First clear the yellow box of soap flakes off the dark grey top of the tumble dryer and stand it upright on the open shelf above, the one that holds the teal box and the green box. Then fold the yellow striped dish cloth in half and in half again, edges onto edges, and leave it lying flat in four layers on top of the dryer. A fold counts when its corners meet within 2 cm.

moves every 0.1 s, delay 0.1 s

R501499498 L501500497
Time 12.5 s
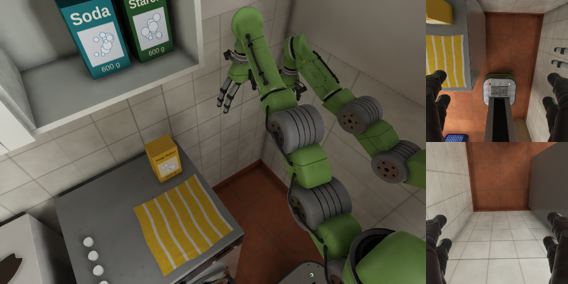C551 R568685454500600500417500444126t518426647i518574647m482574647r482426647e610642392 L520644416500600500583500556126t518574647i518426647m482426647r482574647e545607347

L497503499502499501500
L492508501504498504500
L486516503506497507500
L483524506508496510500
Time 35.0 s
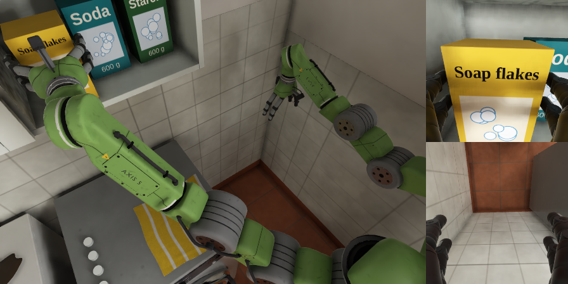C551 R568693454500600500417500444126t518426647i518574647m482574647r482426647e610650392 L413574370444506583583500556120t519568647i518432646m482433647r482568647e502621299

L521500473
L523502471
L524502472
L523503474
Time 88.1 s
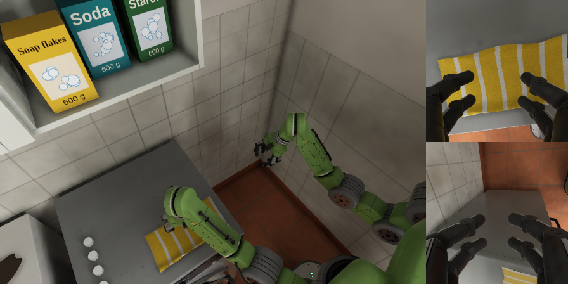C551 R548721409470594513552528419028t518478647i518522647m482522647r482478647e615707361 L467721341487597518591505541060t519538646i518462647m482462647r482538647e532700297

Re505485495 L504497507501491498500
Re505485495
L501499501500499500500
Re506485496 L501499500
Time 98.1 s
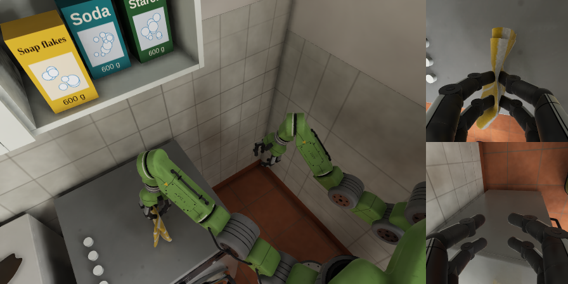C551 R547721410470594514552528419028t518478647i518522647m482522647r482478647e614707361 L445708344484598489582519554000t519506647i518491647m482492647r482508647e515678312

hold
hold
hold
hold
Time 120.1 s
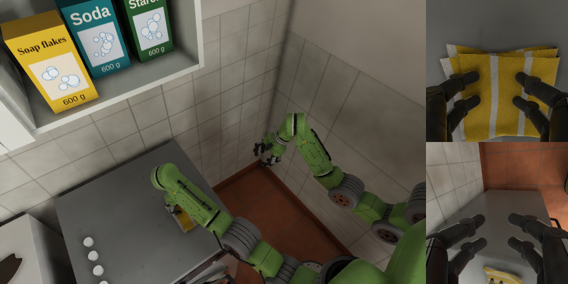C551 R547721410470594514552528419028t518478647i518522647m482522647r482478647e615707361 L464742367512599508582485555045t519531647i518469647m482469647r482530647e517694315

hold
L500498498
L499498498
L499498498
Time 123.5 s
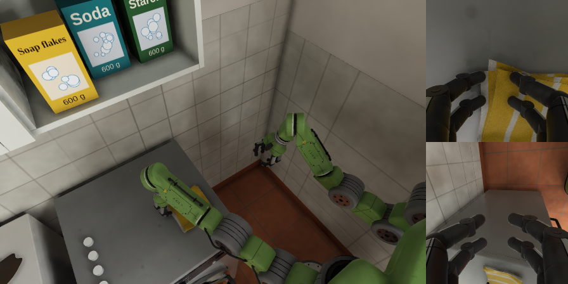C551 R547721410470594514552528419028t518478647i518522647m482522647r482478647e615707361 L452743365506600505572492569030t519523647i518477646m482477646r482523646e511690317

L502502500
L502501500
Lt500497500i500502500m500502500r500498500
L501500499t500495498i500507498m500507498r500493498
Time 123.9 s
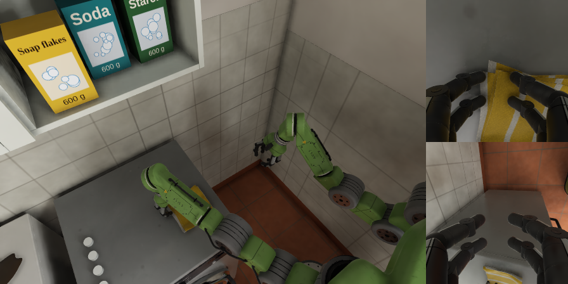C551 R547721409470594514552528419028t518478647i518522647m482522647r482478647e615707361 L452744365506600505572492569030t519523647i518478646m482477646r482523646e511691317

Lt500486495i500519493m500519493r500481493
L501500498t500479491i500529487m500529487r500471487
L501499498t500485494i500520491m500521491r500480491
Lt500495499i500507498m500508498r500492498
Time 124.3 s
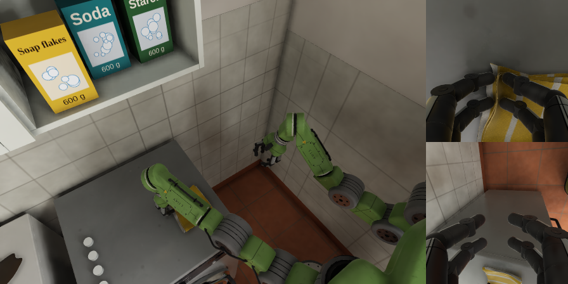C551 R547721410470594514552528419028t518478647i518522647m482522647r482478647e615707361 L452745365506600505572492569001t519510642i518493641m482492641r482508641e511691317

L501498499t500498501i500502501m500503501r500497501
Lt500500502i500499502m500500502r500499502
Lt500501501i500498502m500499501r500501501
Lt500501501i500498502m500499501r500501501
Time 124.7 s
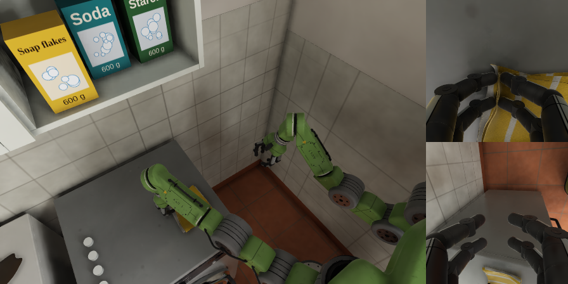C551 R547721409470594514552528419028t518478647i518522647m482522647r482478647e615707361 L452744365506600505572492569002t519511644i518492643m482492644r482509644e511691317

Li500498502m500498501r500502501
Lt500501501i500497501m500497501r500502501
Li500498501m500498501r500502501
Lt499502501i500498501m500498501r500502501
Lm500498501r500502501
L502498500t500503501i500497501m500497501r500503501
L502497499t500508501i500492501m500491501r500508501
L502496499t500514501i500485501m500485501r500514501
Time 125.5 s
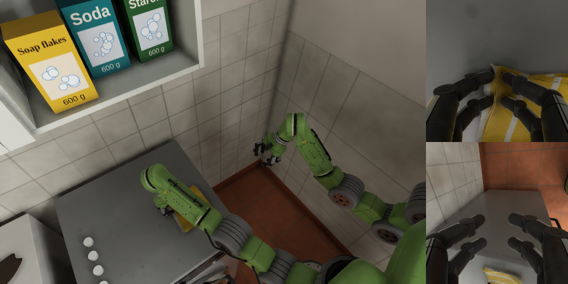C551 R547721410470594514552528419028t518478647i518522647m482522647r482478647e615707361 L452744365506600505572492569010t518514646i518487646m482487646r482513646e511691317

L501496499t500514501i500485501m500485501r500514501
L501496500t500509500
L502496500i500495500r500505500
L502495500
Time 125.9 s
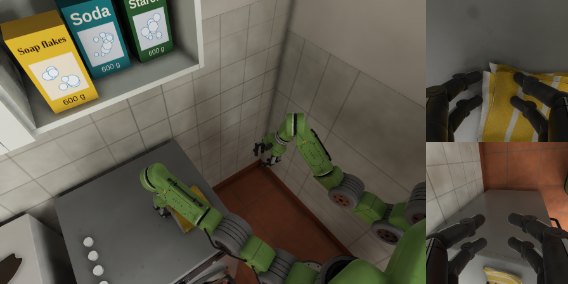C551 R547721410470594514552528419028t518478647i518522647m482522647r482478647e615707361 L452743365506600505572492569040t518528647i518472647m482472647r482527647e511690317

L502493500
L502491499
L502490499
L501492499
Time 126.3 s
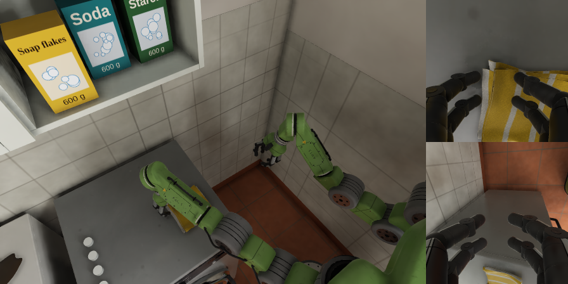C551 R547721410470594514552528419028t518478647i518522647m482522647r482478647e615707361 L452740365506600505572492569042t518529646i518471647m482471647r482529647e511689317

hold
hold
L502499500
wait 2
L502491499t500503500i500497500m500497500r500503500
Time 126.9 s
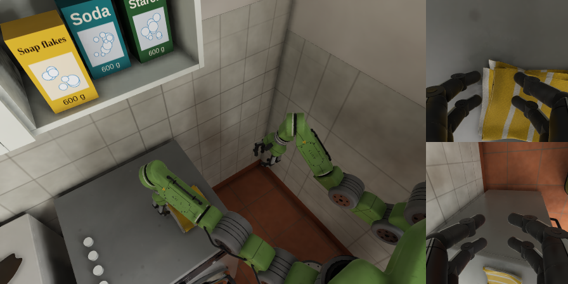C551 R547721410470594514552528419028t518478647i518522647m482522647r482478647e615707361 L452739365506600505572492569042t518529646i518471647m482471647r482529647e511687317

L501483498t500508500i500492500m500492500r500509500
L500481494503499501500t500508500i500491500m500491500
L499485491508499500500t500506500
L497489487512499500500m500497500
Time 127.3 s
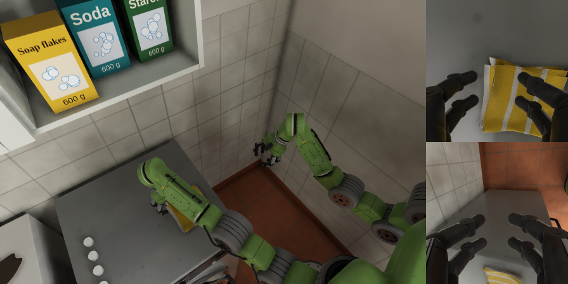C551 R547721410470594514552528419028t518478647i518522647m482522647r482478647e615707361 L451734364505600507571491569054t518536646i518465647m482465647r482535647e511684316

L496490486515498500500
L496490484516498500500
L496489484516498501500
L496490485515499501500
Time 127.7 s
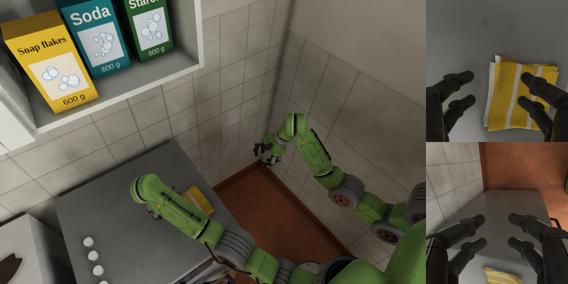C551 R547721409470594513552528419028t518478647i518522647m482522647r482478647e615706361 L449730359505596527570477568060t518538646i518462647m482462647r482537647e512689306

L497492486513499500500
L498494490510499500500
L499496493507499500500
hold
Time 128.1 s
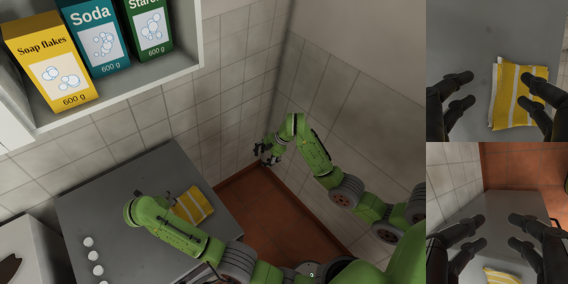C551 R547721409470594514552528419028t518478647i518522647m482522647r482478647e615707361 L447726354503589545569465563060t518538646i518462647m482462647r482537647e514693297

L501498499501500500500
hold
hold
L498492494501500501500t500503500i500497500m500497500r500503500
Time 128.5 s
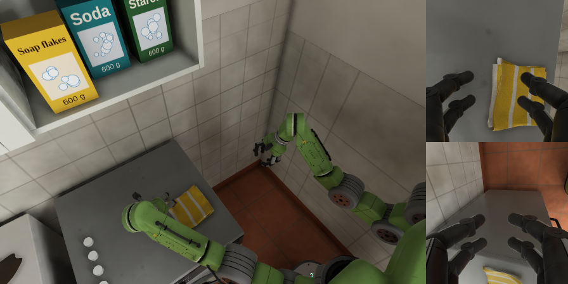C551 R547721410470594514552528419028t518478647i518522647m482522647r482478647e615707361 L447726353503588548569463563060t518538646i518462647m482462647r482537647e514694296

L494484488502500501500t500508500i500492500m500491500r500509500e495495495
L490476481503500502500t500513500i500487500m500486500r500514500e491493492
L487471475503500502500t500512500i500488500m500488500r500513500e489489489
L486467473504500503500
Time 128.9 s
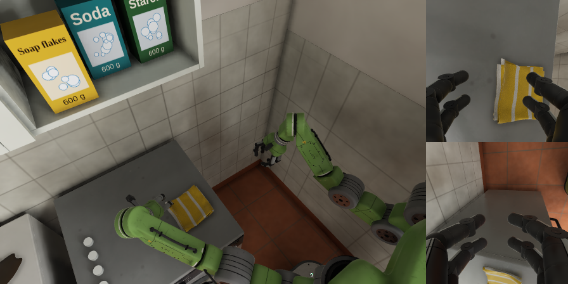C551 R547721409470594513552528419028t518478647i518522647m482522647r482478647e615707361 L443718347501586551569463561080t518548647i518453647m482452647r482548647e512692294

L487469475504500503500
L490475481503500502500e491487491
L494483487e491494495
L497491493501500501500m500499500e495499498
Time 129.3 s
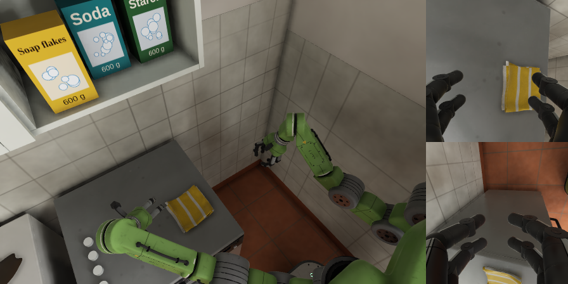C551 R547721409470594514552528419028t518478647i518522647m482522647r482478647e615707361 L437707338499583555571462560089t518553647i518448647m482448647r482553647e508685288

L500497498e498501500
Le499500501
hold
hold
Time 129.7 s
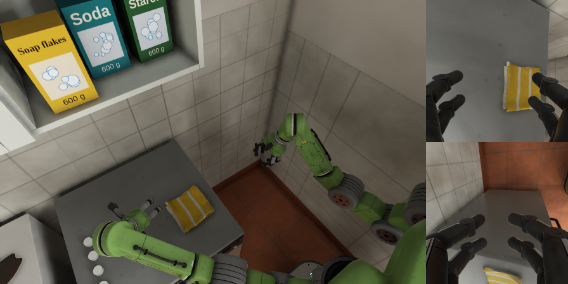C551 R547721410470594514552528419028t518478647i518522647m482522647r482478647e615707361 L437706337498583556571462559090t518553647i518447647m482447647r482553647e507685287

hold
hold
hold
hold
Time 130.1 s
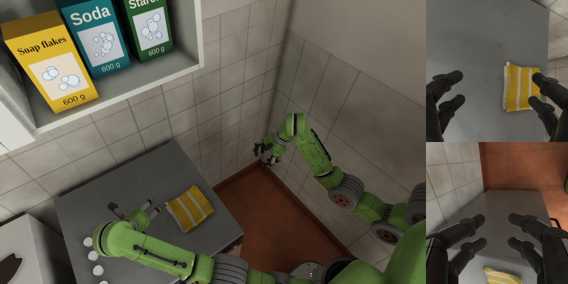C551 R547721409470594514552528419028t518478647i518522647m482522647r482478647e615707361 L437706337498583556571462559090t518553647i518447647m482447647r482553647e507685287

hold
hold
hold
hold
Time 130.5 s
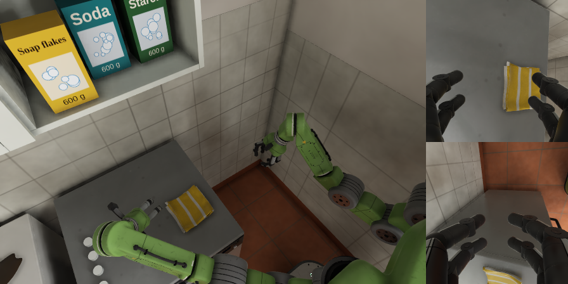C551 R547721410470594514552528419028t518478647i518522647m482522647r482478647e615707361 L437706337498583556571462559090t518553647i518447647m482447647r482553647e507685287

done
